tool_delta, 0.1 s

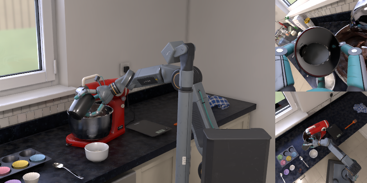R -250 536 1696, -87 49 -7, 40 78 48, 83, tips 0 -63 146, 36 22 146, -37 23 146. Camera 773, 0 26 96, 100 -1 0

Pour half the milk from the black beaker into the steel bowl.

R500503500514499513485t500527499i487479494m512480495
